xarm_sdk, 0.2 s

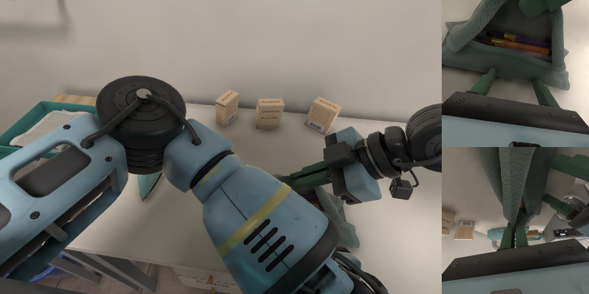R 443 -100 930, 8 64 -76, -99 0 -10, 5. L 362 -109 850, 64 3 -76, 5 -100 0, 78. Base. Head 9 49. Camera 201 12 1280, 65 10 -75, 15 -99 0
right.set_servo_cartesian([443.3, -100.1, 930.0, -172.2, 39.9, -85.1])
right.set_gripper_position(35)
left.set_servo_cartesian([361.6, -109.5, 849.8, 179.8, -40.2, 2.8])
left.set_gripper_position(603)
base.move(0.0, 0.0, 0.0)
head.move(8.7, 48.6)

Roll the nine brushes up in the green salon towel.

right.set_servo_cartesian([443.3, -100.0, 930.1, -172.1, 39.9, -85.0])
right.set_gripper_position(25)
left.set_servo_cartesian([366.2, -109.8, 850.3, 179.8, -40.2, 2.9])
base.move(0.0, 0.1, 0.0)
head.move(8.9, 48.6)
